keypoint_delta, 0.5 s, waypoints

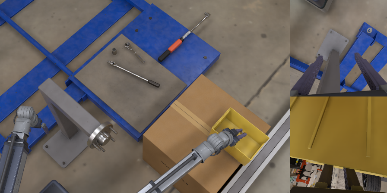R 488 1770 634, 68 61 40, -57 11 81, 19. L -522 1863 674, 0 100 0, -99 0 11, 80. Camera 2318, 1 91 42, 100 -1 0

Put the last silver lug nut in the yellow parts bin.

R521523518451551485457549467 L499500500502501500502500499
